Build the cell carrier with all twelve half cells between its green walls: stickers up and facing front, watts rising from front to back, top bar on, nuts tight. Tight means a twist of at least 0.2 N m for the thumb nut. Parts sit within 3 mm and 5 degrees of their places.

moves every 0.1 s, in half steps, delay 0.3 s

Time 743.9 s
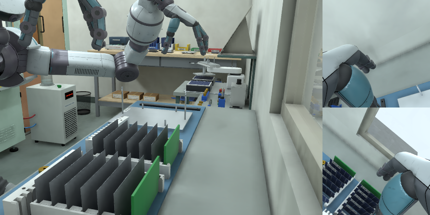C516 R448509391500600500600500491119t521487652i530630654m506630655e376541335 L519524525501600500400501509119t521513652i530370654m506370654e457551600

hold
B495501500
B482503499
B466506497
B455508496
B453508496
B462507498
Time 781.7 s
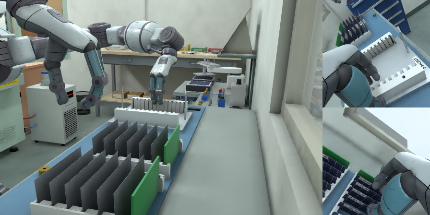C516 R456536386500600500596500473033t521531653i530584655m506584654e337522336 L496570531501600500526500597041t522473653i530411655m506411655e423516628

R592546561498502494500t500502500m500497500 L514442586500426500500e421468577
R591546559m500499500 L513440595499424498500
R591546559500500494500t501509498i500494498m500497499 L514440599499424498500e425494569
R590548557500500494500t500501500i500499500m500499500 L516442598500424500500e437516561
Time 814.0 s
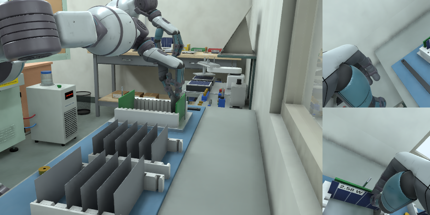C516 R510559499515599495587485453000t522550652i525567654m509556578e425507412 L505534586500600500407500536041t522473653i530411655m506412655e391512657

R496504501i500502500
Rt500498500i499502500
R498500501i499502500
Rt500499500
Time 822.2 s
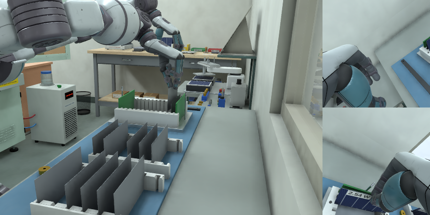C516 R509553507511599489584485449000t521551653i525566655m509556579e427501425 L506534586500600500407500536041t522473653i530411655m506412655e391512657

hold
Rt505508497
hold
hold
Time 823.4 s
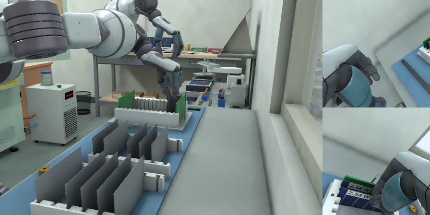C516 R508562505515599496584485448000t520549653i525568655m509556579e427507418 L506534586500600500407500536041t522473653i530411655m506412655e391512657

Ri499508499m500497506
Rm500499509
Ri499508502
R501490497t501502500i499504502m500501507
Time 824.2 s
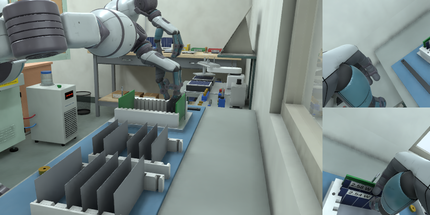C516 R507561505515599496584485448000t521544653i524573654m509554592e427507418 L505534586500600500407500536041t522473653i530411655m506412655e391512657

R467492395t500499500i500499500m499500500
R467496384501498502500t500502499i500496499m500500499
R467498382t500504499i501494499m500500496e441502394
R465498383t500507498i501493498e437502399
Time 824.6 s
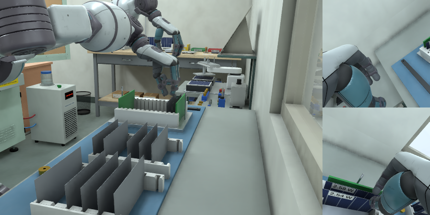C516 R504556494515599496584485448000t522547653i524572654m509554592e423504409 L505534586500600500407500536041t522473653i530411655m506412655e391512657

R465500383499500503500m500500496e432502403
R465502383t499495502i499505502m500500504
R465500383499498504500t500495502i499505502
R465498383
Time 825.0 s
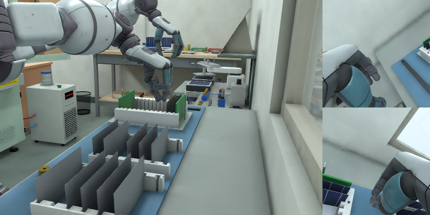C516 R498556474515599497585485449000t522549652i525567653m508554589e412505388 L506534586500600500407500536041t522473653i530411655m506412655e391512657

R467498382
R466500385499500503500t500499500e412516421
R466500385e411516428
R466500385e408518433
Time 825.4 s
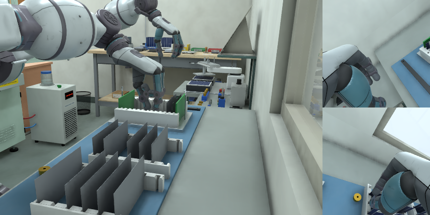C516 R489556447513599496586487450000t521545653i524571655m508554593e396508369 L506534586500600500407500536041t522473653i530411655m506412655e391512657

R465500383499498503500e408528437
R467500382e405526442
R467498382e405526449
R465500383501500502500e406526455
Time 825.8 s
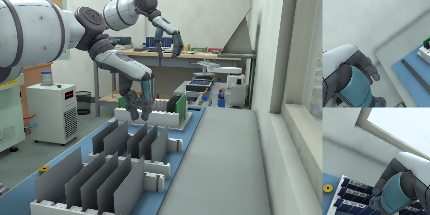C516 R482556424512599496586487450000t521545653i524572655m508554593e379511354 L505534586500600500407500536041t522473653i530411655m506412655e391512657

R466500385
R466504385499498503500
R466506385
R471524400
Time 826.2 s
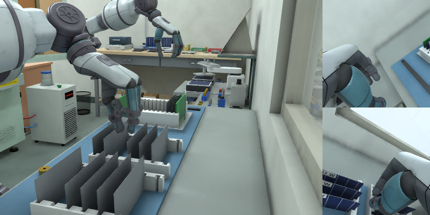C516 R475556401511599496587489451000t521544653i524572655m508554593e359517343 L505534586500600500407500536041t522473653i530411655m506412655e391512657

R478546427501500502500
R487556458
R496548482e482510496
R501530497e493500498
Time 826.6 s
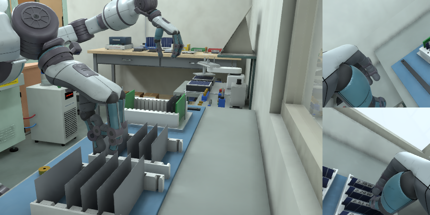C516 R469559379510599496587489452000t521544653i524572655m508554593e342524337 L505533586500600500407500536041t522473653i530411655m506412655e391512657

hold
hold
hold
R500500500
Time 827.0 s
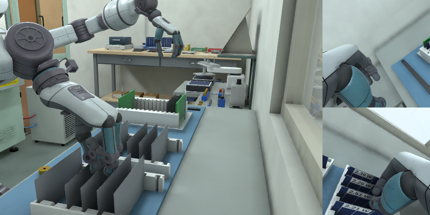C516 R468567376510599496587490452000t521544653i524572655m508554593e338527336 L506534586500600500407500536041t522473653i530411655m506412655e391512657

Rt500502500i500497500
R498498501t500505500i501494500
Rt500505500i501494500
Rt500505500
R499498498t500503499i500495499
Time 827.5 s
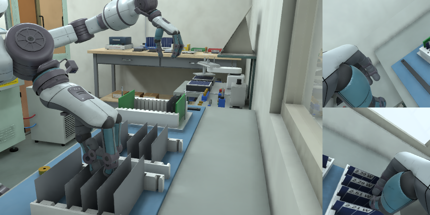C516 R468568376509599496587490452000t521545653i524571655m508554593e338527336 L506534586500600500407500536041t522473653i530411655m506412655e391512657

R499484498t500506497i501492497m500500497
R500464500t501509496i502489496m500499496
R501434502i502491497m500500496
R503412508m500500496
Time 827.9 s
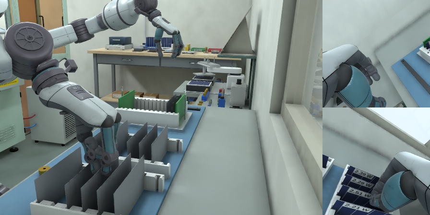C516 R468567376509599496587490452000t521549654i525566655m508554593e337527336 L505534586500600500407500536041t522473653i530411655m506412655e391512657

R510402528m500500496
R517412553m500500496e548454517
R524438581e568452525
R529460600498502501500m500500496e575458526
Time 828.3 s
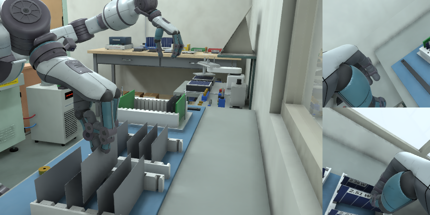C516 R468556376510599496587490452000t522549653i526565655m508554588e339524336 L505534586500600500407500536041t522473653i530411655m506412655e391512657

R531484610e584460534
R531496610m500500496
R531500610
R531500612m500501498
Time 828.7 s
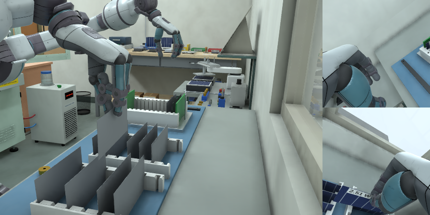C516 R473541393510599496587490452000t522549653i526565655m508554582e351516340 L505533586500600500407500536041t522473653i530411655m506412655e391512657

R531500612e583468549
R531502612e581464554
R531500612
R531500612500498500500
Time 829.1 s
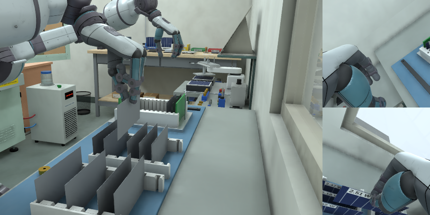C516 R479541415509599496587490452000t522549653i526565655m509555579e368510348 L505534586500600500407500536041t522473653i530411655m506412655e391512657

R531500612
R531500612e577474573
R529502613e574474578
R531500610e571478581
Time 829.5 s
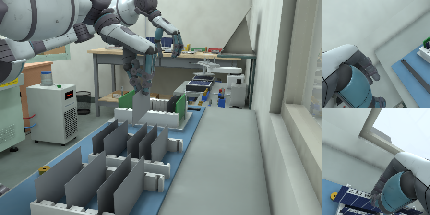C516 R485541438509599495587490452000t522549653i526565655m508555579e384503360 L505534586500600500407500536041t522473653i530411655m506412655e391512657

R531502610e570486583
R531500612e564484585
R531504612e562486591
R531506610e559490594
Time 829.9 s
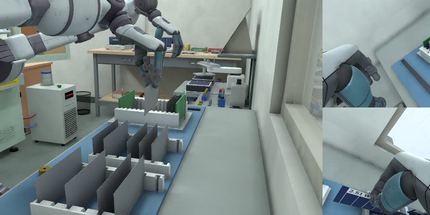C516 R491541460509599495587490452000t522549653i526565655m508555579e400499376 L505534586500600500407500536041t522473653i530411655m506412655e391512657

R531512610497500499500t502508498m500501500e556492599
R531518610494500500500
R529526606492500501500
R528528596490500501500
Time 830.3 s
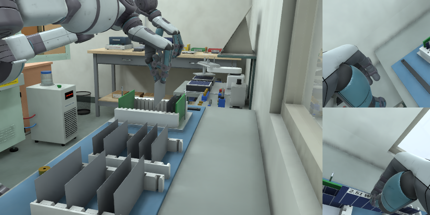C516 R498542482509599495587490452000t522549653i526565655m508555579e412496394 L505534586500600500407500536041t522473653i530411655m506412655e391512657

R522524575492500501500
R514518550
R506508523498498501500
hold
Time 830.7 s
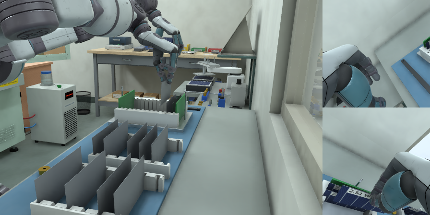C516 R504547502507599489587488453000t522549653i526565655m508556579e423496416 L506534586500600500407500536041t522473653i530411655m506412655e391512657

R500500500
hold
hold
hold
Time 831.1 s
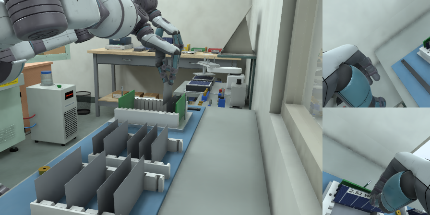C516 R505548507507599487588488453000t522549653i526565655m508556579e425496424 L505534586500600500407500536041t522473653i530411655m506412655e391512657

R500506500497504497500
R500514500494506496500
R501518502
R501516504497502499500
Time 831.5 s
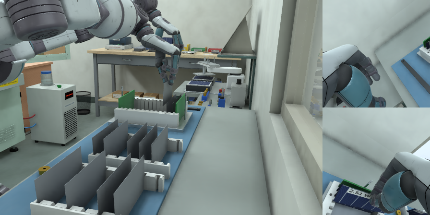C516 R505549507507599487588488453000t522549653i526565655m508556579e425496424 L506534586500600500407500536041t522473653i530411655m506412655e391512657

R501514504
R499514504
R499516503
R498520501501500497500
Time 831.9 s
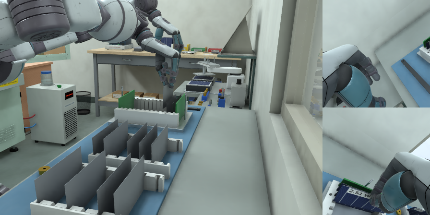C516 R505552507508598484586485451000t522549653i526565655m508556579e426497426 L506534586500600500407500536041t522473653i530411655m506412655e391512657

R496526495507500495500
R492530490510500492500
R494522489
hold
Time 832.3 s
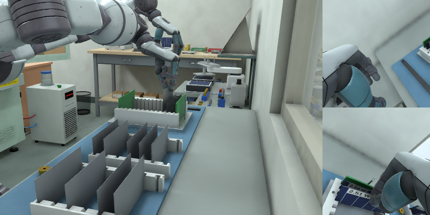C516 R505555508510598485586484451000t522549653i526565655m508556579e427499426 L505534586500600500407500536041t522473653i530411655m506412655e391512657

hold
hold
Rt503509497
R500502500502500499500t502507498i500494498
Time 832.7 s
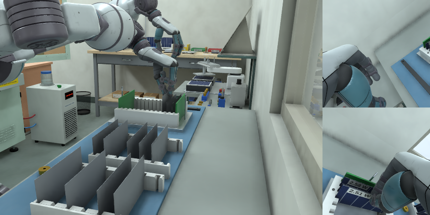C516 R504559506513599489585484450000t522549653i526565655m508556579e426501421 L505533585500600500407500536041t522473653i530411655m506412655e391512657

R499510498504500499500t501502499i500498499
R499518496506500498500t500499500i501500500
R498520494i501500500
R501512496t500499500i500501500
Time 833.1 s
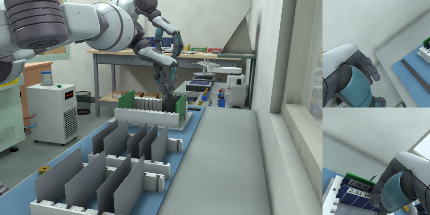C516 R504559507513599489585484450000t522549653i525565655m508556579e426501422 L505534586500600500407500536041t522473653i530411655m506412655e391512657

Rt500499500
R500502500t500497500i499503500
Rt500494500i499508500m500499504
Ri498509499m500498508
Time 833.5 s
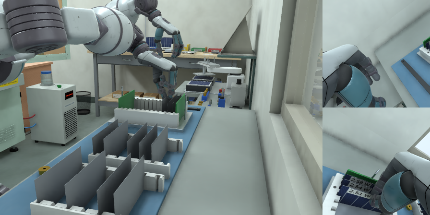C516 R504562506514599492585484450000t522547653i526566655m508556579e426504419 L506534586500600500407500536041t522473653i530411655m506412655e391512657

Rt500498500i498509499m500498509
Ri498510500m500500508
Ri498510502m500500506
R502490499t500502500i499506503m500500504
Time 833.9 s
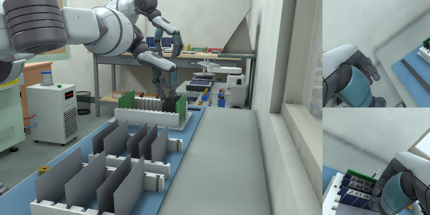C516 R504563506514599492585484450000t521542653i525569653m508554585e427504419 L505534586500600500407500536041t522473653i530411655m506412655e391512657

R501472497i499505503m500500502
R499462479i500503502
R495468451501500502500i500501500
R492482418t500504499i500497499m500500499
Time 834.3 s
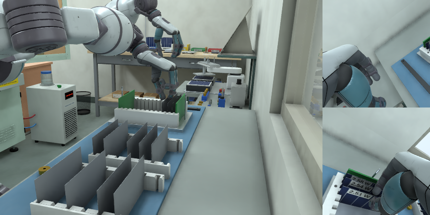C516 R504562506513599492585484450000t522543653i524573654m509554592e426504419 L505534586500600500407500536041t522473653i530411655m506412655e391512657

R490492395503498501500t500501500i500499500m500500501
R490498383503498501500t500499500i500501500
R491500378t500502500i500499500m500500499
R491498380501500502500t501506498i501494498m500499496e445504405
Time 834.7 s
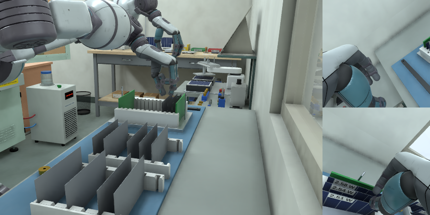C516 R503556495513599492585485450000t522546653i524574654m509554592e423501412 L505534586500600500407500536041t522473653i530411655m506412655e391512657

R490498383t501508498i501492498e443506410
R490498383501500504500m500500496e439510411
R490502381m500500496e436512415
R491500380t499494502i499505502m500501504
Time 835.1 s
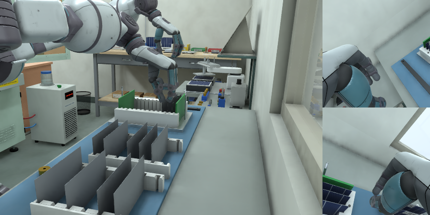C516 R501556471512599493586486451000t522549652i525570653m509554590e413503391 L506534586500600500407500536041t522473653i530411655m506412655e391512657

R492500382501498502500
R492502382t500499500i500501500m500501503
R492508382503500501500t500498500i500500501m500500501
R492522399503500501500t500498500m500500501e439526443
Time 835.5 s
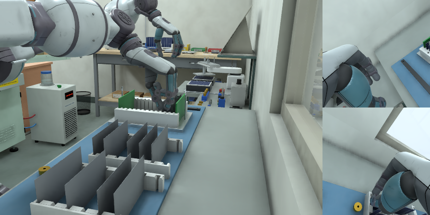C516 R499556447511599494586487451000t522548652i524571654m509554590e400505374 L506534586500600500407500536041t522473653i530411655m506412655e391512657

R492544424e456528458
R497552456i500499500e474522475
R500546483
R501526497
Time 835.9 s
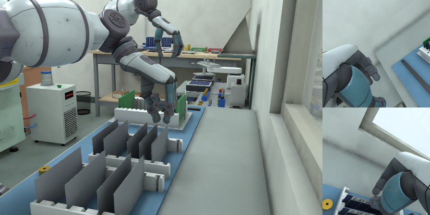C516 R497559426510599496587489452000t522546653i524572656m509554593e387510360 L505533585500600500407500536041t522473653i530411655m506412655e391512657

R499514503
hold
hold
hold
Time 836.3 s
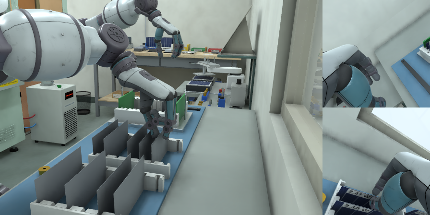C516 R497567422510599496587489452000t521545653i524571655m509554593e384514357 L506534586500600500407500536041t522473653i530411655m506412655e391512657

R500500500t500501501i501497500
R499498498t500504501i501494500
Rt500505500i501494499
R499496498i500496499
R502484499t500505498i500494498m500500499
